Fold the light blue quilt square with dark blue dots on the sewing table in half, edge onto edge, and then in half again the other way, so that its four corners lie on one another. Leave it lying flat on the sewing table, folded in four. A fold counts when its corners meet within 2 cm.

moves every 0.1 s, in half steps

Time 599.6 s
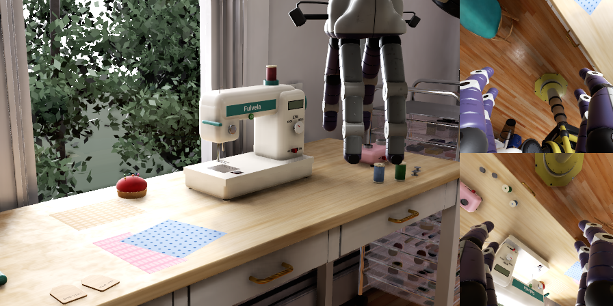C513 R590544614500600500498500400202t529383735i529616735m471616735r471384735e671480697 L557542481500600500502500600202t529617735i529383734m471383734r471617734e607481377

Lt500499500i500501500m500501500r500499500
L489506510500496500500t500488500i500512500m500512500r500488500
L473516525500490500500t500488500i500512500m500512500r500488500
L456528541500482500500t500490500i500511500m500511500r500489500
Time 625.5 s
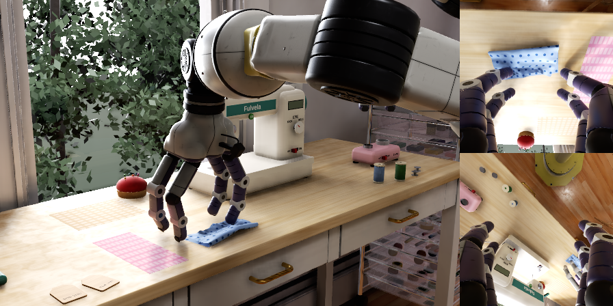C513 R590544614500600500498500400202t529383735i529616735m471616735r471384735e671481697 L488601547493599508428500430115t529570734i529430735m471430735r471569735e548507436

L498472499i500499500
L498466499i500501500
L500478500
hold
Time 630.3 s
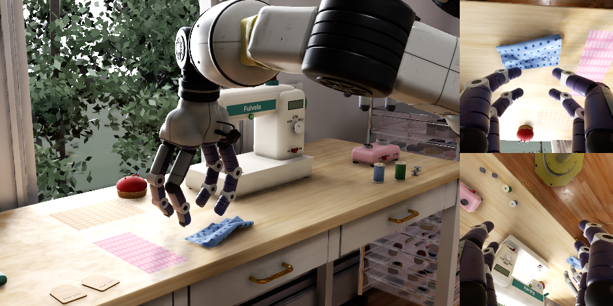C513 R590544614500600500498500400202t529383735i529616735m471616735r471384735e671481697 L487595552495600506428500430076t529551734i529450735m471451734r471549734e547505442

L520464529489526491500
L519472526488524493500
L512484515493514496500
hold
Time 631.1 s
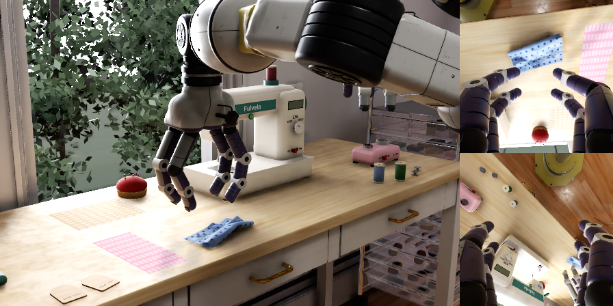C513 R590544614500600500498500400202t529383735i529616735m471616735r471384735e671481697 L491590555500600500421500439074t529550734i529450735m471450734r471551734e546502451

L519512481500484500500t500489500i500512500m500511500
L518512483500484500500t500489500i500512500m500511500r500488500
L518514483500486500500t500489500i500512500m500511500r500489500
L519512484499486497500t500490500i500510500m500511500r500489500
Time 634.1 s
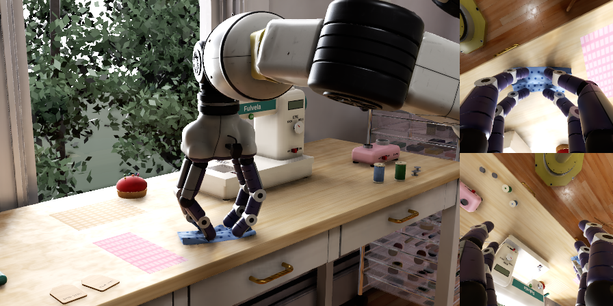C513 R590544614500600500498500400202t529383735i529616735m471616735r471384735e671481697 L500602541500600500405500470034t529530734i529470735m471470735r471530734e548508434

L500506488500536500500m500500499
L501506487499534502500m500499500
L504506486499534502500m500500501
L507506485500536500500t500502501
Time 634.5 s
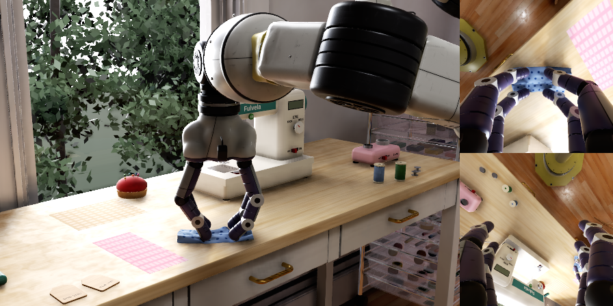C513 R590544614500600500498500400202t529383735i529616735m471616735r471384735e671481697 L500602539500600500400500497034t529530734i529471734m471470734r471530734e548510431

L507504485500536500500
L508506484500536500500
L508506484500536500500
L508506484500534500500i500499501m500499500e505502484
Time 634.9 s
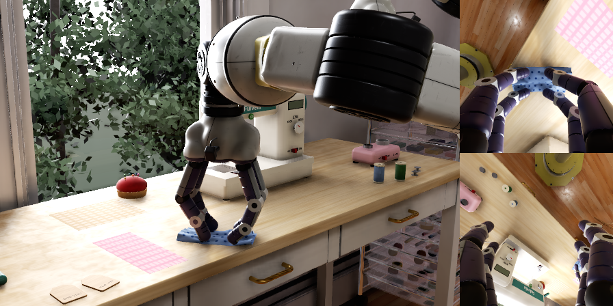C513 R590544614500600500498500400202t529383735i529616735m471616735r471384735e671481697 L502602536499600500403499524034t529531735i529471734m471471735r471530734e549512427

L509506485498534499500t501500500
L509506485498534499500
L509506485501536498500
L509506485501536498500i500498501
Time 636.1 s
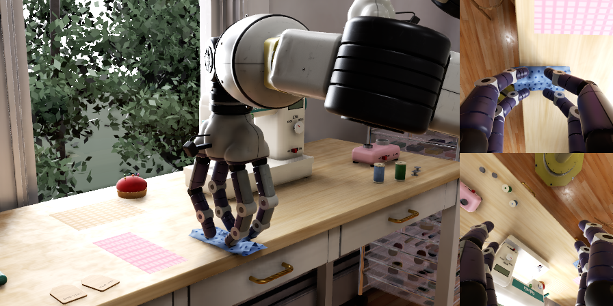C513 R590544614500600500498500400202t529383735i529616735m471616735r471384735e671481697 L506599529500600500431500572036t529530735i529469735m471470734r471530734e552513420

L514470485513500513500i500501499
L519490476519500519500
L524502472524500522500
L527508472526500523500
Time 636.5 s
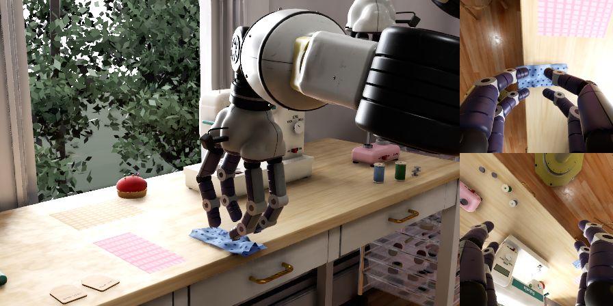C513 R590544614500600500498500400202t529383735i529616735m471616735r471384735e671481697 L509595526486598513432481571034t529530735i529470735m471470734r471530734e559517403

L528510470527500521500
L527510472527500521500
L527510472527500521500
L527512472527502521500
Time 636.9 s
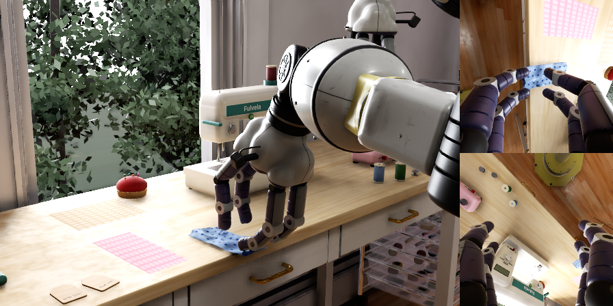C513 R590544614500600500498500400202t529383735i529616735m471616735r471384735e672481697 L514597520468590531438456564034t529530735i529470734m471470734r471530734e573531381

L525512471529502522500
L523518474527500521500
L521528478525500520500
L514544485524502519500
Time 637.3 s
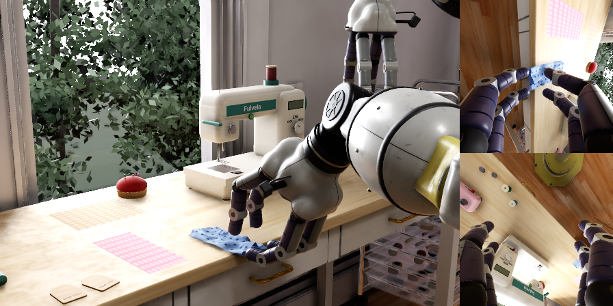C513 R590544614500600500498500400202t529383735i529616735m471616735r471384735e672481697 L519600516453575547448434554034t529530735i529470734m471470734r471530734e592546364

L506556494520502517500
L494546506518502516500
L486524515516500512500
L482510517513500510500
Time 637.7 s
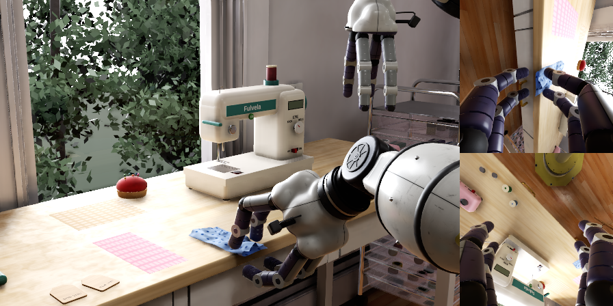C513 R590544614500600500498500400202t529383735i529616735m471616735r471384735e671481697 L518608517445562556457422545034t529530735i529470734m471470734r471530734e601553358

L483504516509500508500
L490502508
L496502502502500501500
hold
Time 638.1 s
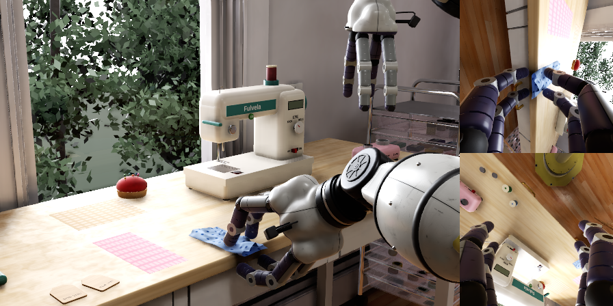C513 R590544614500600500498500400202t529383735i529616735m471616735r471384735e671481697 L515608520443557559460418541034t529530735i529470734m471470734r471530734e601553359

L498502499
hold
hold
L502498497t500494500i500505500m500504500r500495500
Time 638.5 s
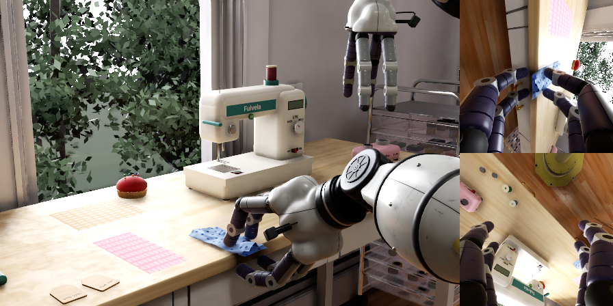C513 R590544614500600500498500400202t529383735i529616735m471616735r471384735e671481697 L515608520443557559460418541034t529529735i529470734m471470734r471529734e601553359

L504494493
L504494493t500494500i500505500m500504500r500495500e513514494
L503494495t500494500i500505500m500504500r500495500e508510495
L502494497t500494500i500505500m500504500r500495500
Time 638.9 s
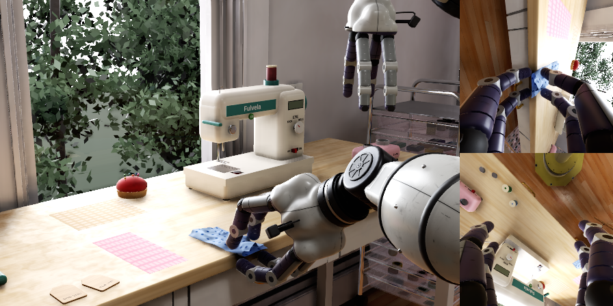C513 R590544614500600500498500400202t529383735i529616735m471616735r471384735e671481697 L516606518443557559460418541018t529520735i529477735m471475734r471523735e603554358

L504496498t500494500i500505500m500504500r500495500
L503492499t500494500i500505500m500504500r500495500
L501492498t500494500i500505500m500504500r500495500
L501494498t500494500i500505500m500504500r500495500
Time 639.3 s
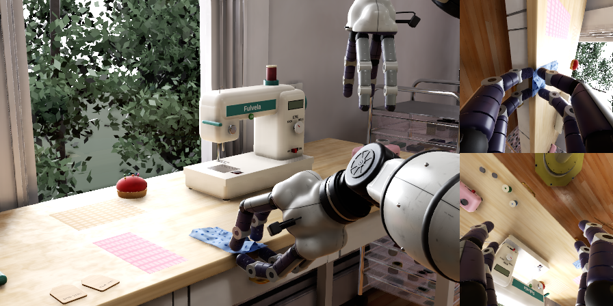C513 R590544614500600500498500400202t529383735i529616735m471616735r471384735e671481697 L517605518443557559460418541006t529513735i529482735m471480734r471517735e604555357

L501496498t500494500i500505500m500504500r500495500
L503496499t500494500i500505500m500504500r500495500
L501498498t500495499i500506500m500505500r500495500
Lt500497499i500503499m500505500r500495500
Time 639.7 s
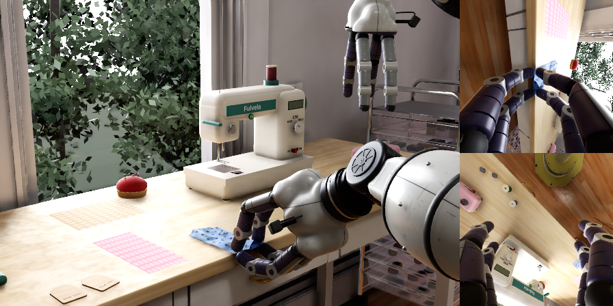C513 R590544614500600500498500400202t529383735i529616735m471616735r471384735e671481697 L517604517443557559460418541000t529510736i529484736m471485735r471511735e604555357

Lm500505500r500495500
Lm500506500r500494500
Lm500507499r500494499
Lt500495498i500506498m500505498r500494497
Lt500492497i500510496m500510495r500490495
Lt500490496i500512495m500512494r500488494
L495494504496500495500
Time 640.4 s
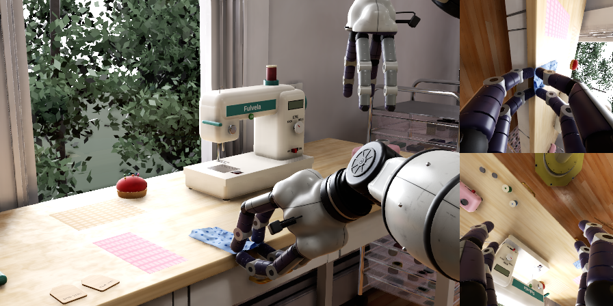C513 R590544614500600500498500400202t529383735i529616735m471616735r471384735e671481697 L517605517443558559460418541000t529509736i529484736m471485736r471510736e604555357

L489486510488500488500r500488495
L482476517478500482500
L480470521474500477500t500491496i500512496m500511496
L475466525472500476500t500492497i500511496m500512496r500491496
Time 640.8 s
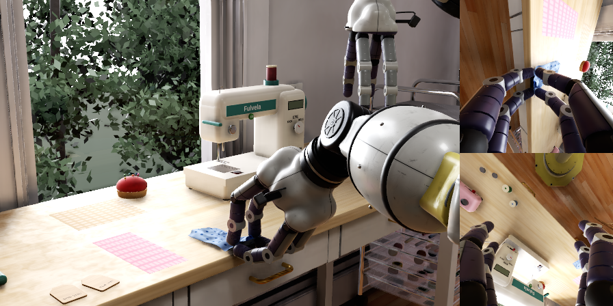C513 R590544614500600500498500400202t529383735i529616735m471616735r471384735e671481697 L514600520453573550449432552000t529508736i529483736m471484736r471509735e592547364

L473470528472498476500
L476476528472498476500t500491496i500513495m500513495r500490495e412418587
L477478526472498476500e420414592
L474480527471500475500
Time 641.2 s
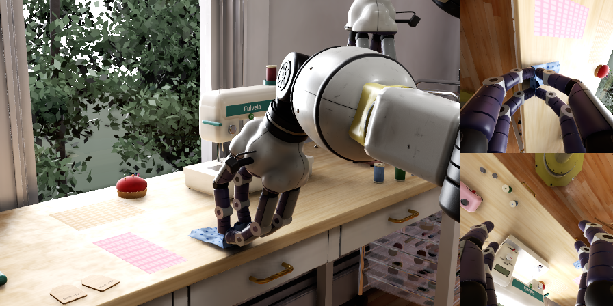C513 R590544614500600500498500400202t529383735i529616735m471616735r471384735e671480696 L510596524467587536439451562000t529508736i529483736m471484736r471509735e573530381

L473484528471500475500
L473486528471500478500r500489496
L473486528471500478500
L473492528471498478500
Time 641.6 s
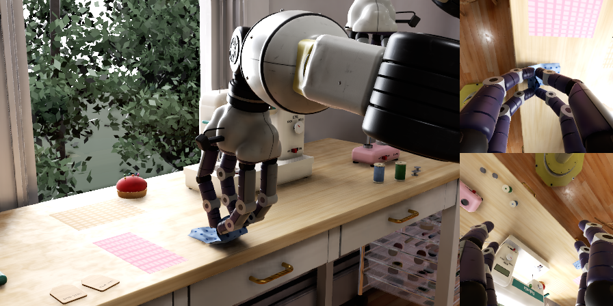C513 R590544614500600500498500400202t529383735i529616735m471616735r471384735e671481696 L505593529487598516432480571000t529508736i529483736m471484736r471509735e559517403

L473498528471498478500
L473504528471500478500e456458626
L473506528471500478500
L473508528471500478500
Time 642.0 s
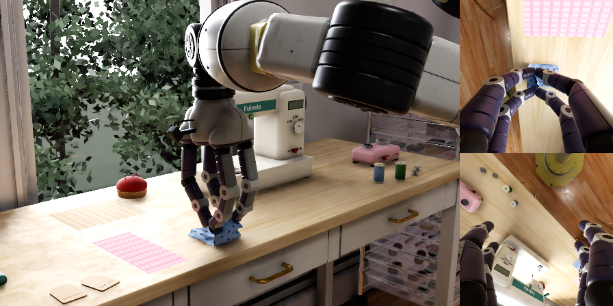C513 R590544614500600500498500400202t529383735i529616735m471616735r471384735e671481696 L500594534507600496431508572000t529508736i529483736m471484736r471509735e549509430

L473512528470500480500
L471514532472500481500
L471516532474500482500
L473518528477502484500
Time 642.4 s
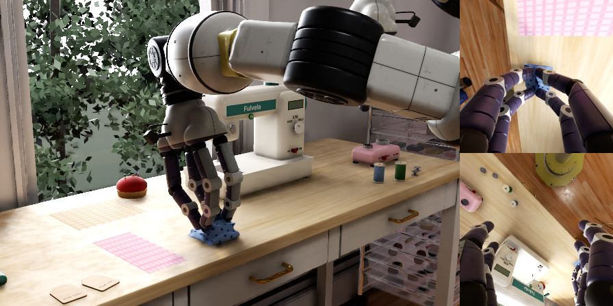C513 R590544614500600500498500400202t529383735i529616735m471616735r471384735e671481696 L495597540525594478435533568000t529508735i529483736m471484736r471509735e542511458

L475516525480502487500
L481512519484502492500i500513495
L488510516488502497500
L492508509491502499500
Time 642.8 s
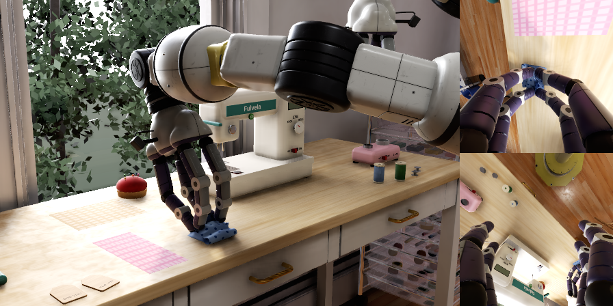C513 R590544614500600500498500400202t529383735i529616735m471616735r471384735e671481696 L491599543532589469438545565000t529508735i529483736m471484736r471509735e541516479

L497504505
hold
hold
hold
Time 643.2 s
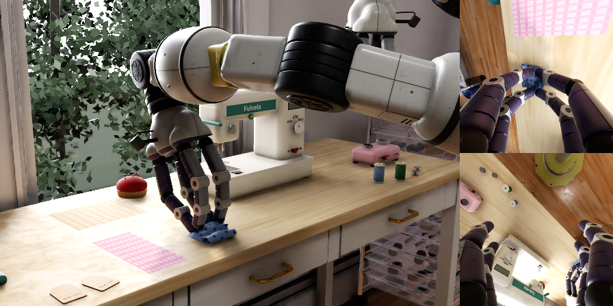C513 R590544614500600500498500400202t529383735i529616735m471616735r471384735e671481697 L491599543531589467438545564000t529508735i529483736m471484736r471509735e541516481

hold
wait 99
Lt500498497i500509496m500508496r500495497
Lt500507499i500501498m500499498r500506499
Lt500514500i500495499m500494499r500513500
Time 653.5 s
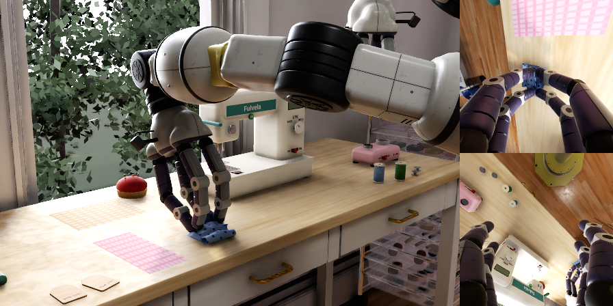C513 R590544614500600500498500400202t529383735i529616735m471616735r471384735e671481697 L491599543531589467438545564000t529510734i529485735m471485735r471510734e541516481

Lt500513500i500492500m500492500r500514500
Lr500509500
Lt500502500r500503500
hold
hold
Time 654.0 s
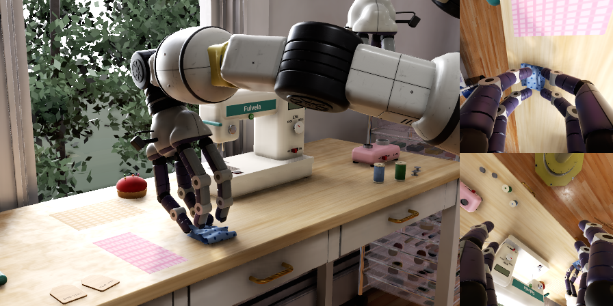C513 R590544614500600500498500400202t529383735i529616735m471616735r471384735e671481697 L491599543531589467438545564021t529523735i529477735m471477735r471523735e541516481

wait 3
L499498502
L493484507506500506500
L490470513513500513500
L503468502521498520500
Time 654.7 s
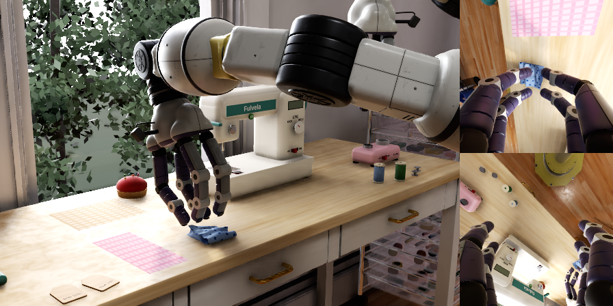C513 R590544614500600500498500400202t529383735i529616735m471616735r471384735e671481697 L490595546525593473436537567021t529523735i529477735m471477735r471523735e541514478

L523478489526498523500e513454367
L538484476529500525500e519464343
L543484475530500523500
L541486476530500520500
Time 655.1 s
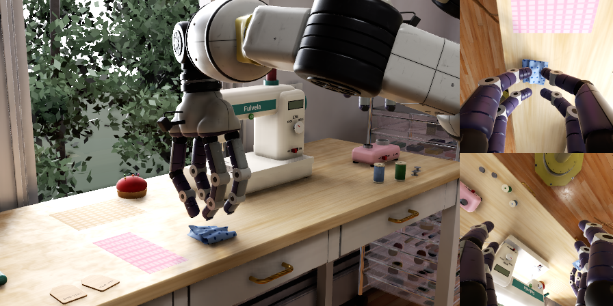C513 R590545614500600500498500400202t529383735i529616735m471616735r471384735e671481697 L495593543508599488431514571021t529523735i529477735m471477735r471523735e545506449

L534490479526498516500
L522494487515498507500
L508498495505500499500
hold
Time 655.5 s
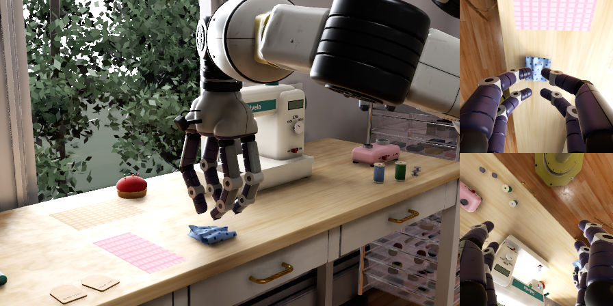C513 R590545614500600500498500400202t529383735i529616735m471616735r471384735e671481697 L500591541498600500431499572021t529523735i529477735m471477735r471523735e549506433

L499502497
hold
L500502500501500498500
L496506495505504503500t500498499i500503499m500504499r500497499
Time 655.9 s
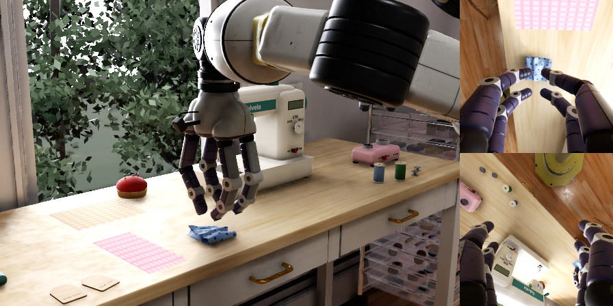C513 R590544614500600500498500400202t529383735i529616735m471616735r471384735e671481697 L500591541500600501431499572020t529523735i529477735m471477735r471523735e549507433

L491512485514510511500t500495498i500507497m500508497r500493497
L489518479520516517500t500498499i500502499m500503499r500498499
L490522478524516519500t500497499i500504499m500504499r500496499
L493524484519512514500t500497499i500504499m500504499r500496499
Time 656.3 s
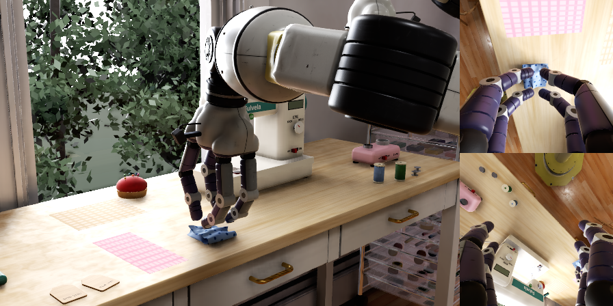C513 R590544614500600500498500400202t529383735i529616735m471616735r471384735e671481697 L497596537488598514440482578011t529519733i529482733m471483733r471518733e552513418

L496526491512506507500e514524454
L499526497508500502500t500503502i500496502m500495502r500504502e506514478
L500524500e504510486
L501518498503500502500
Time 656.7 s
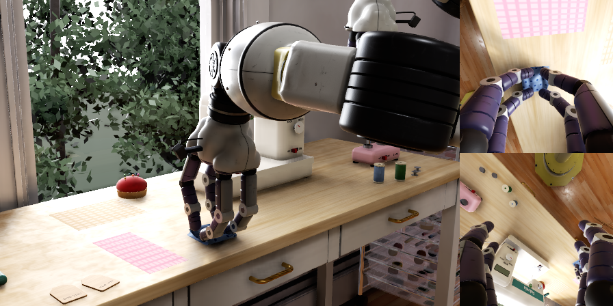C513 R590544614500600500498500400202t529383735i529616735m471616735r471384735e671481697 L497601537486597519442476578015t529520734i529480734m471480734r471520734e554517412

hold
hold
hold
hold
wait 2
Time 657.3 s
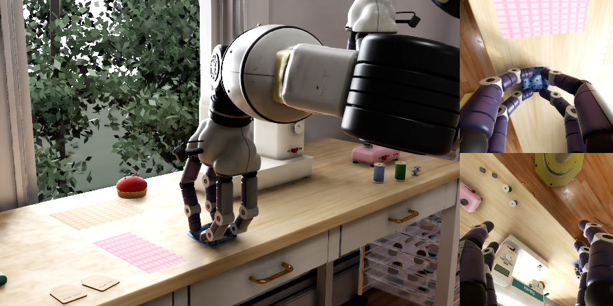C513 R590544614500600500498500400202t529383735i529616735m471616735r471384735e671481697 L497601536485597520442475578015t529521735i529480734m471480734r471520734e555517411

L498502503495500497500t500507500i500493500m500491500r500507500
L496502507491500492500i500491500m500490500
L492502509486500489500i500491501m500490500
L492504509481500489500i500493501m500493501
